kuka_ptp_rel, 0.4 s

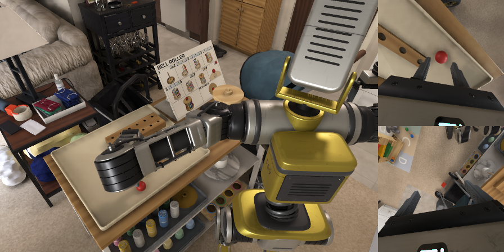R joints 44 85 -19 126 -77 113 -139, 298 -358 294, 0 0 -100, 0 100 0, 110. L joints 77 137 -114 128 -104 59 -115, 89 484 71, 0 -1 -100, -95 32 0, 50. Torso joints 393. Base. Camera -483 281 858, 74 2 -67, 3 -100 0

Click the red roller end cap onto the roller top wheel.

R: PTP_REL {A1 0.24, A2 -0.19, A3 0.01, A4 -0.06, A5 0.04, A6 0.30, A7 0.10}
L: PTP_REL {A1 0.75, A2 -1.10, A3 -2.35, A4 -1.06, A5 -1.46, A6 -1.35, A7 0.64}
